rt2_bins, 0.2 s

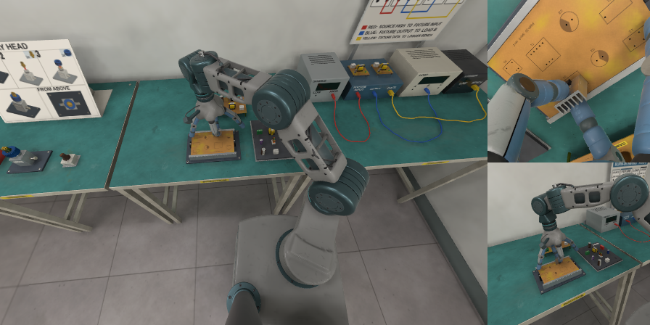R 488 308 65, -4 -12 -99, 98 20 -6, 9, tips 0 -13 158, 103 0 154, 0 15 157, -102 0 153. Camera 7 168 645, 50 4 -86, 7 -100 0

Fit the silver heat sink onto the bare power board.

0 128 128 128 128 128 128 241 128 125 129 129 128 127 128 134 130 127 128 128
